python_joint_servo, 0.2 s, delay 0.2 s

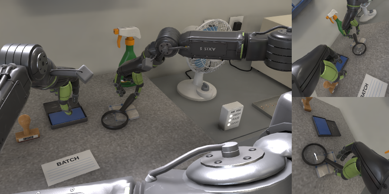R joints 84 4 -92 53 -102 46 -169, 647 67 67, 6 0 -100, 75 66 5, 28, tips 15 26 124, 24 68 125, 6 68 125, -10 40 66, -21 39 60. L joints 57 62 -47 102 81 -59 -4, 538 268 141, 14 -11 -98, -80 57 -18, 13, tips 15 -27 124, 15 -66 125, 6 -44 74, -10 -40 66, -22 -39 59. Torso joints 428. Camera -58 380 531, 75 -40 -52, -45 -89 4
right.servo_j([1.475, 0.072, -1.597, 0.922, -1.789, 0.804, -2.957])
right.gripper.move(0.028)
right.move_thumb(0.015, 0.026, 0.124)
right.move_index(0.024, 0.068, 0.125)
right.move_middle(0.006, 0.068, 0.125)
right.move_ring(-0.010, 0.040, 0.066)
right.move_little(-0.021, 0.039, 0.060)
left.servo_j([0.997, 1.086, -0.814, 1.778, 1.412, -1.025, -0.064])
left.gripper.move(0.013)
left.move_thumb(0.015, -0.027, 0.124)
left.move_index(0.015, -0.066, 0.125)
left.move_middle(0.006, -0.044, 0.074)
left.move_ring(-0.010, -0.040, 0.066)
left.move_little(-0.022, -0.039, 0.059)
torso.move(0.428)

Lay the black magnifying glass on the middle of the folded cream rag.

right.servo_j([1.534, -0.010, -1.743, 0.799, -1.577, 0.777, -3.006])
right.gripper.move(0.027)
right.move_thumb(0.015, 0.025, 0.124)
right.move_index(0.024, 0.069, 0.126)
right.move_middle(0.006, 0.069, 0.125)
left.servo_j([0.998, 1.084, -0.814, 1.780, 1.411, -1.025, -0.062])
left.move_index(0.014, -0.066, 0.125)
left.move_middle(0.006, -0.044, 0.075)
left.move_little(-0.021, -0.040, 0.059)
